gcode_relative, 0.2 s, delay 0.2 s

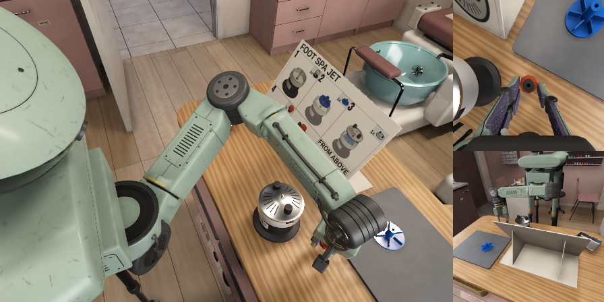R 632 -130 62, 19 19 -96, 48 -87 -8, 32. Base. Camera 294 -310 752, 25 60 -76, 92 -39 0

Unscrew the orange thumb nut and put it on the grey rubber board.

G91 G1 X6.5 Y-10.3 Z5.3 A2.7 B1.7 C-15.5 S26.8
